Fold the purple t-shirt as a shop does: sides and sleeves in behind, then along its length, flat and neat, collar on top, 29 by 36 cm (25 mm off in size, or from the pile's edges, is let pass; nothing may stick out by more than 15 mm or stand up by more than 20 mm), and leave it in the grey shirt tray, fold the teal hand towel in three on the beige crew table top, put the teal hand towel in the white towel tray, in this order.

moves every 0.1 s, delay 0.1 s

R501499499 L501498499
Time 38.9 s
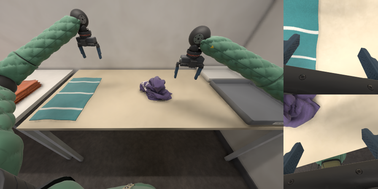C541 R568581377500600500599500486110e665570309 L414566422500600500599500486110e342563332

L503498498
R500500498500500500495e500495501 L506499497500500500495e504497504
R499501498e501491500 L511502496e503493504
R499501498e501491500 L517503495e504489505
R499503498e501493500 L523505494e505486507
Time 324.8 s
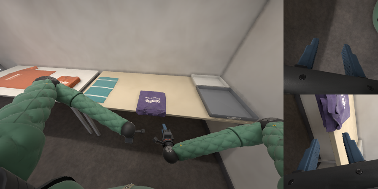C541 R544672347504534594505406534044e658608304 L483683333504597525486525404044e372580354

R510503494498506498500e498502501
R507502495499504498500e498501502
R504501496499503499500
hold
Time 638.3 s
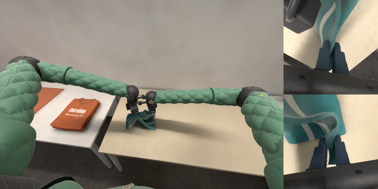C541 R520666377503598518482483597015e636583332 L487648358500600500531500405007e368553352

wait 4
R500502495501501500500 L500499499500501500500
R500507490502502500500 L500499498501502500500
R499512484503504501500 L500499498501504500500
R499515480504504501500 L500500498501505500500
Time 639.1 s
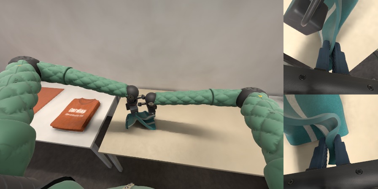C541 R520668375503598519484481597015e636584332 L487648358500600501529501404007e367553352

R498517478504504501500 L500500498501506500500
R498517479504504500500e496514499 L499501497502507500500
R499516481502504500500 L499501497502507500500
R499514482500503501500 L499501498501507500500
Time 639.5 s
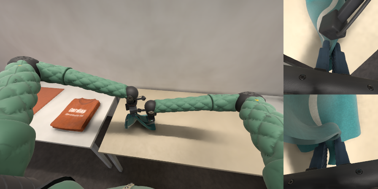C541 R518675367504597525490476597015e636590331 L486649357501600503520502402007e367553352

R500513483498502501500 L500501498501506500500e504500502
R500512484498502501500 L500502497502506500500
R500511486499502501500 L500502497503507500500
R499509488499502501500 L499503497503507501500
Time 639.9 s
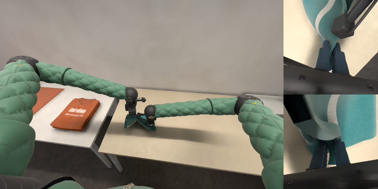C541 R518681361503597522494478597015e637594329 L486650357501600505512504401007e367553352

R499507491498501500500 L499503498502506501500
R500506494497501500500 L500503498502505500500
R500505496497500500500 L500502498502504500500
R500503496498500501500 L500501498501503500500
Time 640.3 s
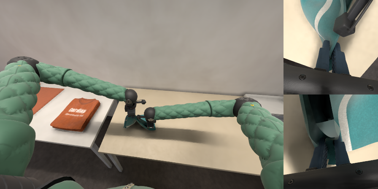C541 R518684358503598520496481598015e636597328 L485652357501600508503508400007e366554352

hold
hold
R501499499
hold
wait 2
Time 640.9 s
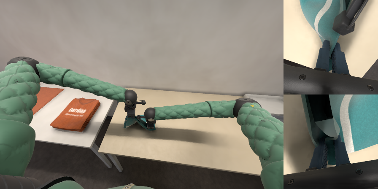C541 R518685357502598518496482598015e636598328 L485652356502600508502508400007e366554352

hold
R502499498499500500500
R503500498
R504501498499500500500
R503502498499500500500
R502503498498500500500
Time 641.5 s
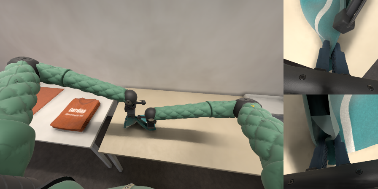C541 R519685357503599517496483598015e637598327 L485652356502600508502508400007e366554352

R501503497
R501502496 L500500497501501500500
R502501494500501500500 L500501495
R503500492 L499502491502502500500
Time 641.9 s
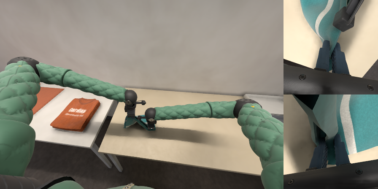C541 R519687356502599515496485599015e637599327 L485652356502600508501508400007e366554351

R503499490500501500500 L498504488502503500500
R504500487500502500500 L497506485503503500500
R504500486 L497507485503503500500e500506501
R504500486500501500500 L497508485503503500500e502506500
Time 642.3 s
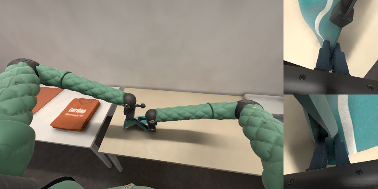C541 R520687352503599515498485599015e638600326 L484655352502599511498511401007e365556351

R504499485500501501500 L497508485503503500500e502506501
R505500484500502501500 L497510484503503501500
R505498484500502500500e505500496 L497509484503503501500
R505500482500502500500e504500497 L497511483502503501500
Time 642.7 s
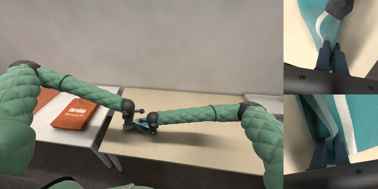C541 R521687347502599515500485599015e641601324 L482658346503599515494515401007e365558351

R505499481e505502495 L497512482502503500500
R505500479499502500500e506506493 L497513482502503500500
R505499479e506505493 L497513482502503500500
R505500480500502500500e505504494 L497513482502503500500
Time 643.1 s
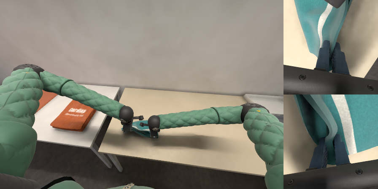C541 R523687340502599515502485599015e643602321 L481664340503598518490518402007e365563351

R505499480e505503494 L497512482
R503500480500502500500e504505495 L497513482500501501500
R502499480500502501500e504504495 L497512483
R502500480500502501500e504505495 L497513482
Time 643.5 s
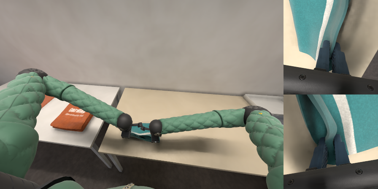C541 R524687332503599515505485599015e645604319 L479670333503598520487520403007e366568351

R503499480500502500500 L497512482
R502500480 L497512482
R502499480500502500500 L497512482499500500500
R501500481 L498511484
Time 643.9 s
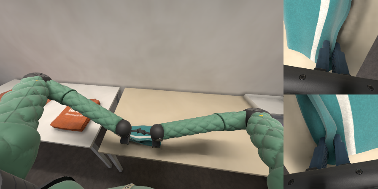C541 R525687324503599515508484598015e646606317 L478675326503598519487519403007e366574351

R501500481 L498510484
R500499482500501500500 L498508485499500500500
R500499482500502500500 L497507485498500501500
R499500481 L497507485498500501500e503503502
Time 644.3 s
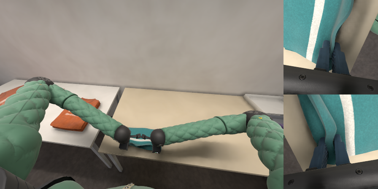C541 R525687317502599515509484598015e647609315 L477680320503598518487518403007e366579350

R499500481500501500500 L498507484497501501500e503505501
R500499482 L499506485e497510497
R500500484499501501500 L499505487497500500500e494514492
R500500488 L499503490e493512492
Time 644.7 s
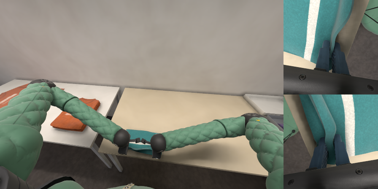C541 R525687310503599516511484598015e646612314 L476683314502599514486514402007e366583350

R500500491500501500500 L499502493e494510493
Le497506496
L500500498499500501500
hold
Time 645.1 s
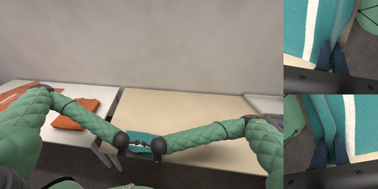C541 R524687306502599515513485598015e646614313 L475685312502599513486513402007e364588347

L501499499500500500500
hold
hold
hold
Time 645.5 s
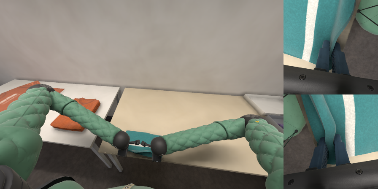C541 R524687306502599515513485598015e646614313 L475685312502599512486512402007e364588347

R500499498499500500507 L500499498499500500505
R500498497499500500514 L500499496499500501517
R500497495498500500511 L500499494498500501500
R500496494497500500517 L500499493497500501523
R500495493496500501500 L499499493496500500500
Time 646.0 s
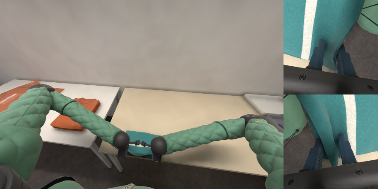C541 R524686306502599513513486598029e646614313 L475685311502599510486511402024e364588347

R500494492495500501510 L499499492496500500500
R499494491494500501500 L499498492495500501500
R499495490494500501500 L500497493494500501503
R499495489493500501500 L500495494494500501500
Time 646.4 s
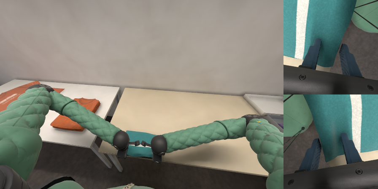C541 R524684303501600507513493599038e647613313 L475684308501600504486505401036e364588347

R499495489492500501500e502494501 L500494493493500501500
R499494490492500501505 L500493494494500501500
R500494492493500501500 L500493496494500501500
R500492497494500501494 L500491499495500501500
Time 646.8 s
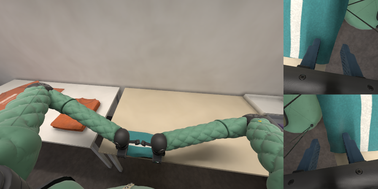C541 R523683299500600496513504599043e647612313 L474683306500600495486495401039e363586347

R500490502496500501492 L501489502496500501496
R501487507496500500500 L502487505497500501500
R502486510497500500497 L502486508497500500494
R502485513497500500500 L502486510497500500500
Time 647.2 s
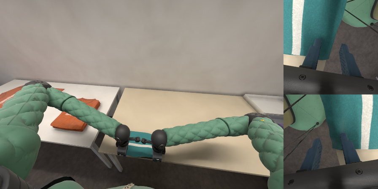C541 R523680299499599489513511599035e648610314 L474679307498599489486489402035e363582347

R502487511 L502487510498500500497
R502489508499500500500 L502490507499500501500
R502491506499500501500 L501492505499500501500
hold
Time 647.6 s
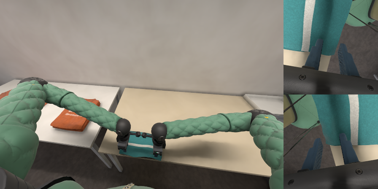C541 R524674304499599486513514598032e649605315 L475674311498599486486486402030e362577347

R501498500500500500503 L501498500
hold
hold
R500499499500500500497
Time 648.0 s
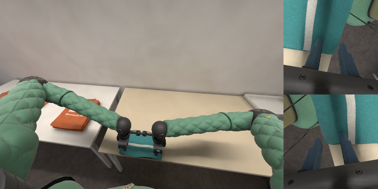C541 R524673305499599486513514598033e649605315 L475673312498599485486485402030e362577348

hold
hold
hold
R501503502501500500496 L501502503501500500496
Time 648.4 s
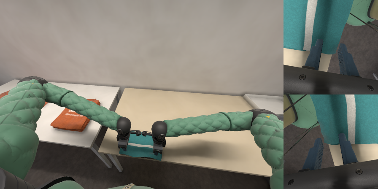C541 R524673305499599485513515598030e649605315 L475674312498599485486485402030e362577348

R502507506503500500492 L502506509503500499492
R503512510505500499500 L503512514505500499500e504503502
R503516512506500499496 L503515517507500499496e505503503
R502517512506500499500 L503516517506500499500
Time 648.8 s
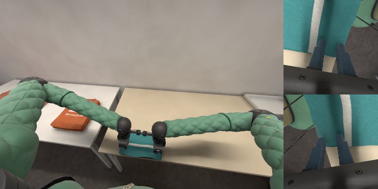C541 R525676308499599489513511599022e649605315 L476676315499599489486489402022e362577348

R502515510506500500500 L502515513505500499500
R501512505504500500500 L502513507504500500500
R501511501502500500500 L501510502
R501510500502500500500 L501509500502500500500
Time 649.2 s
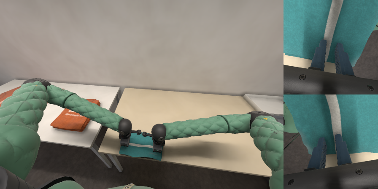C541 R525683312500600496513504599018e649608313 L477683321500600496486496401018e364580348

R501509500 L500509500
R500506500 L500507500
R500504499 L500504500
hold
